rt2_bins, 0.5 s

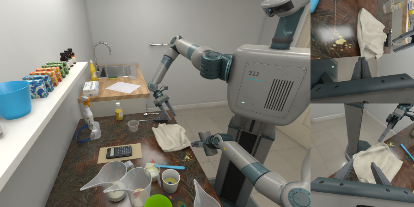R -14 -487 887, 5 67 -74, 100 0 6, 70. L 100 -268 825, -37 -64 -67, -33 -58 74, 3. Camera 862 -37 1508, -73 -50 -46, -56 83 0

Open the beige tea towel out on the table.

0 160 142 121 112 129 195 116 128 128 128 128 128 128 245
